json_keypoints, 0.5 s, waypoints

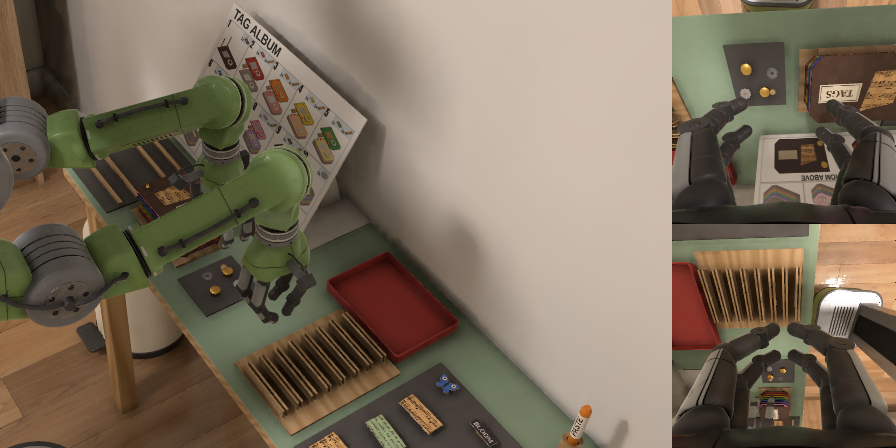R 476 -204 160, 0 0 -100, -100 -7 0, 7, tips 19 -12 146, 18 12 147, -18 12 147, -18 -12 147. L 517 46 101, 0 1 -100, 0 100 1, 86, tips 19 54 146, 18 -48 147, -18 -47 147, -18 48 147. Base. Camera -11 -1001 1239, 43 58 -70, 84 -53 8
{"right": {"points": [475.7, -204.7, 280.4, 489.6, -203.5, 160.4, 462.4, -205.3, 160.4], "thumb": [18.5, -11.6, 146.3], "index": [18.4, 11.7, 146.7], "middle": [-18.4, 11.6, 146.7], "ring": [-18.4, -11.8, 146.6]}, "left": {"points": [517.4, 45.1, 221.0, 517.2, 98.9, 101.4, 517.1, -7.1, 100.6], "thumb": [18.6, 53.7, 146.5], "index": [18.4, -48.4, 146.9], "middle": [-18.4, -47.4, 146.7], "ring": [-18.4, 48.1, 146.8]}, "base": [0.0, 0.0, 0.000]}

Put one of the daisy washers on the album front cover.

{"right": {"points": [475.6, -204.8, 280.4, 489.6, -203.5, 160.5, 462.3, -205.4, 160.4], "index": [18.4, 11.0, 146.7], "middle": [-18.4, 12.0, 146.8], "ring": [-18.4, -11.9, 146.5]}, "left": {"points": [526.6, -0.3, 219.5, 529.2, 35.4, 99.7, 524.7, -35.2, 99.4], "thumb": [18.6, 37.3, 146.5], "index": [18.4, -26.6, 146.9], "middle": [-18.4, -25.0, 146.8], "ring": [-18.4, 26.1, 146.9]}, "base": [-0.1, 0.0, 0.000]}
